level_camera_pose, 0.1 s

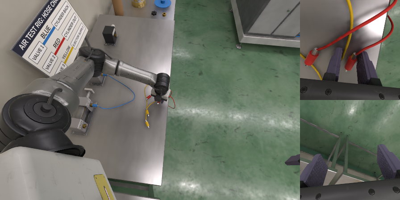R 477 484 -20, 0 100 0, 53 0 -85, 94. L 58 753 376, 0 100 0, 92 0 -38, 31. Base. Head 58 64. Camera 769, 0 90 44, 100 0 0
R619621245500600500553500415094 L515688344500600500592500462031 B500500500 E500500

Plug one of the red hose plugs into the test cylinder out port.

L514688344
